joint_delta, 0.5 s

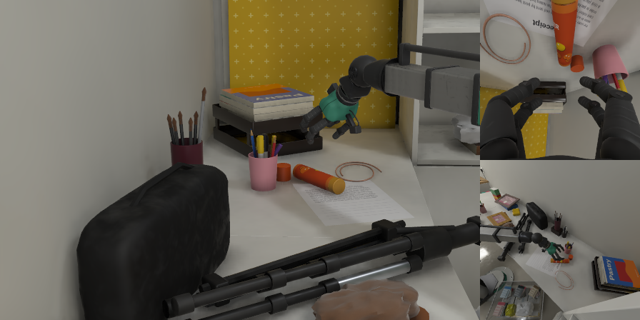R joints 54 111 114 0 -46 -91, 570 -706 144, 41 -56 -72, 80 60 -1, 62, tips 18 -39 147, 18 39 147, -18 39 147, -18 -38 146. Torso joints 740. Camera 540 1089 592, 13 -95 -28, -99 -12 -3

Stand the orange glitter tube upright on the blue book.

R498530530504301493501t500500500i500500500m500500500r500500500
